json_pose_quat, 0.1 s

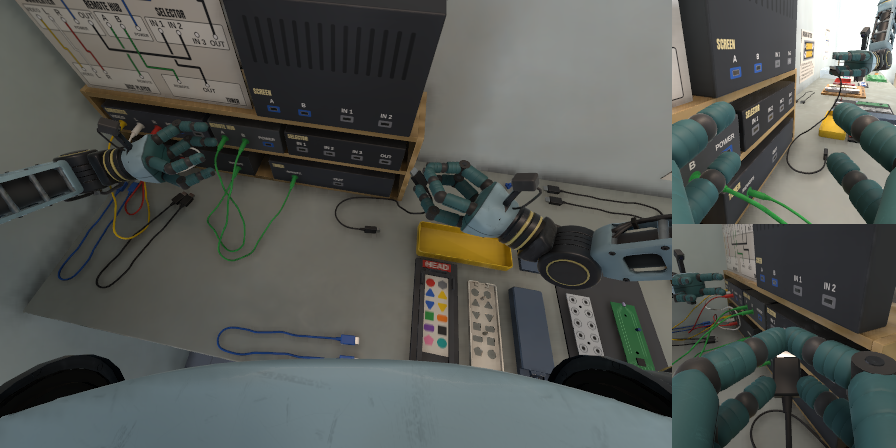R 405 -151 1022, 63 78 -1, 78 -63 0, 0, tips 19 -4 129, 19 6 130, -19 16 131, -19 -13 130. L 484 241 1006, 15 -98 9, -99 -15 1, 59, tips 19 38 131, 19 -38 131, -19 -38 131, -19 38 131. Base. Head 0 60. Camera 119 0 1376, 49 0 -87, 0 -100 0
{"right": {"position": [0.405, -0.151, 1.022], "rotation": [0.305, -0.641, -0.307, -0.634], "gripper": 0.000, "thumb": [0.019, -0.004, 0.129], "index": [0.019, 0.006, 0.130], "middle": [-0.019, 0.016, 0.131], "ring": [-0.019, -0.013, 0.130]}, "left": {"position": [0.484, 0.241, 1.006], "rotation": [0.483, 0.513, -0.437, 0.559], "gripper": 0.059, "thumb": [0.019, 0.038, 0.131], "index": [0.019, -0.038, 0.131], "middle": [-0.019, -0.038, 0.131], "ring": [-0.019, 0.038, 0.131]}, "base": [0.000, 0.000, 0.000], "head": [0.001, 1.052]}

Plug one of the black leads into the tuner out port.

{"right": {"position": [0.402, -0.167, 1.021], "rotation": [0.308, -0.640, -0.308, -0.634], "thumb": [0.019, 0.016, 0.116], "index": [0.019, -0.025, 0.107], "middle": [-0.019, -0.019, 0.110], "ring": [-0.019, 0.021, 0.109]}, "left": {"position": [0.484, 0.242, 1.006], "gripper": 0.060, "thumb": [0.019, 0.037, 0.131], "ring": [-0.019, 0.037, 0.131]}}
